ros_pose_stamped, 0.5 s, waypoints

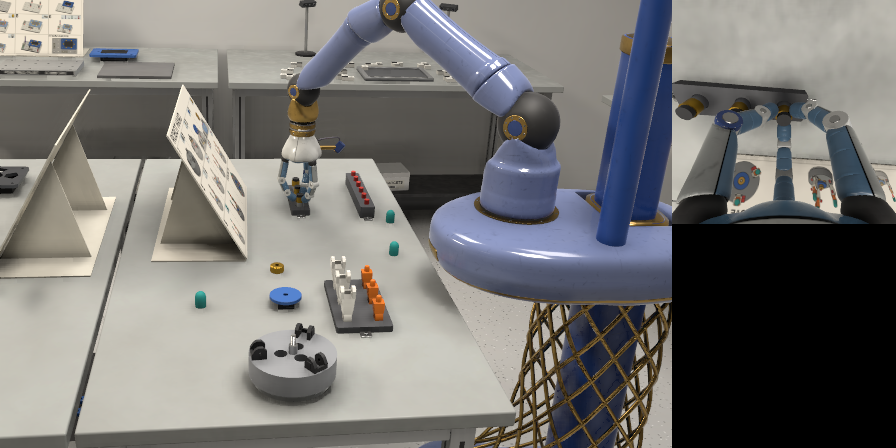R 432 -395 862, 0 0 -100, 43 90 0, 17, tips 0 -16 147, 14 8 147, -15 9 148. Base. Camera 621 1336 1526, -15 -91 -39, -99 14 4
pose: {position: {x: 0.4321, y: -0.3947, z: 0.8618}, orientation: {x: 0.218, y: 0.976, z: 0.000, w: 0.001}}
gripper: {position: 0.0169}
thumb: {thumb_x: 0.0000, thumb_y: -0.0163, thumb_z: 0.1470}
index: {index_x: 0.0139, index_y: 0.0082, index_z: 0.1473}
middle: {middle_x: -0.0145, middle_y: 0.0086, middle_z: 0.1475}
base: {forward: 0.0000, left: 0.0000, turn_left: 0.000}

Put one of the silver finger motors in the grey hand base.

pose: {position: {x: 0.4320, y: -0.3933, z: 0.8761}, orientation: {x: 0.218, y: 0.976, z: 0.000, w: 0.001}}
gripper: {position: 0.0000}
thumb: {thumb_x: 0.0000, thumb_y: -0.0063, thumb_z: 0.1415}
index: {index_x: 0.0019, index_y: 0.0012, index_z: 0.1393}
middle: {middle_x: -0.0016, middle_y: 0.0006, middle_z: 0.1395}
